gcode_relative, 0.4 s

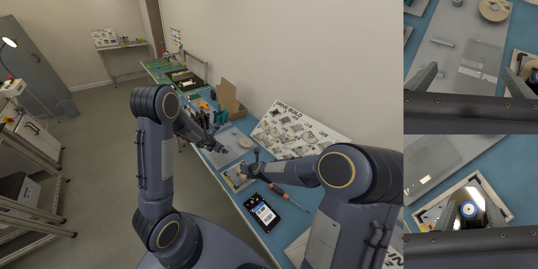R 506 17 74, 50 28 -82, 49 -87 0, 47. L 539 201 118, 61 -19 -77, -29 -96 1, 110. Camera 44 41 736, 61 34 -72, 49 -87 0

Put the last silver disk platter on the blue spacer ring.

T1 G91 G1 X6.8 Y-82.2 Z37.4 A0.1 B0.0 C-7.5 S47.0
T2 G91 G1 X71.9 Y-50.9 Z-11.3 A0.1 B0.1 C1.4 S110.0
